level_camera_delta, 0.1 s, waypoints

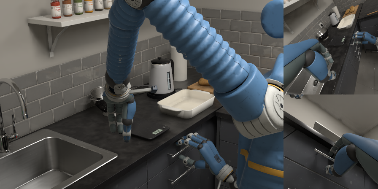R 173 938 1810, -79 13 60, -10 -99 8, 49, tips 26 41 198, 37 119 200, 7 113 200, -22 110 194. L -79 635 1400, -1 100 7, 11 7 -99, 42, tips 26 -41 198, 37 -109 200, 7 -109 200, -22 -110 194. Camera 1727, -1 33 94, 100 3 0

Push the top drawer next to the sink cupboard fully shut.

R563479453482500476494t500500500i500490500m500496499r500500500 L500500500500499500499t500500500i500500500m500500500r500500499
